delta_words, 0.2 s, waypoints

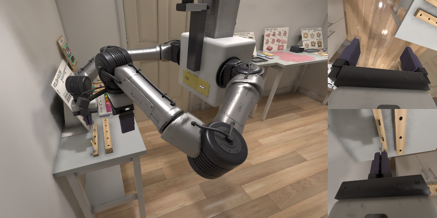R -333 456 623, 0 100 -1, 95 0 31, 2. L -129 316 443, 0 100 0, -47 0 88, 94. Base. Camera 601, 0 53 85, 100 0 0

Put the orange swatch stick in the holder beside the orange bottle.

R left 8 up 36 away 34 tipaway 0 close 2 L right 0
